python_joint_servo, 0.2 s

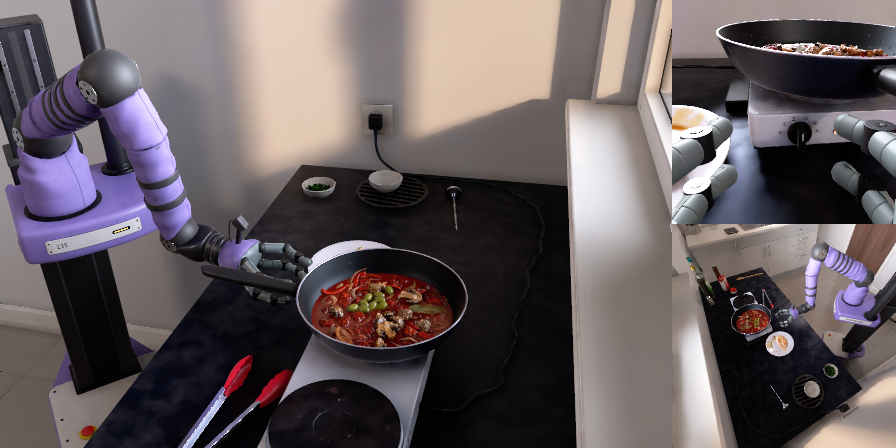R joints -17 57 14 127 -11 -79 75, 558 324 73, 77 60 -20, 62 -78 5, 65, tips 18 -41 146, 18 41 147, -18 41 147, -18 -42 147. Torso joints 530. Camera 1500 -76 769, -77 40 -49, 48 87 -4
arm.servo_j([-0.293, 0.996, 0.241, 2.213, -0.188, -1.376, 1.310])
arm.gripper.move(0.065)
arm.move_thumb(0.018, -0.041, 0.146)
arm.move_index(0.018, 0.041, 0.147)
arm.move_middle(-0.018, 0.041, 0.147)
arm.move_ring(-0.018, -0.042, 0.147)
torso.move(0.530)

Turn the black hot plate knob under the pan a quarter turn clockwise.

arm.servo_j([-0.317, 0.944, 0.242, 2.273, -0.145, -1.355, 1.264])
arm.gripper.move(0.066)
arm.move_middle(-0.018, 0.042, 0.146)
